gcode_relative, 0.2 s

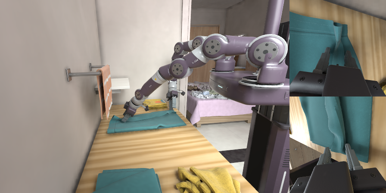R 332 -331 823, 2 68 -73, 35 -69 -63, 40. L 647 -129 825, 56 -30 -77, 1 -93 37, 40. Base. Camera 405 776 1212, 12 -96 -26, -99 -11 -3

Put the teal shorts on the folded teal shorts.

T1 G91 G1 X3.6 Y-14.4 Z11.4 A-4.5 B-0.7 C-0.8 S40.2
T2 G91 G1 X-0.6 Y-8.2 Z13.5
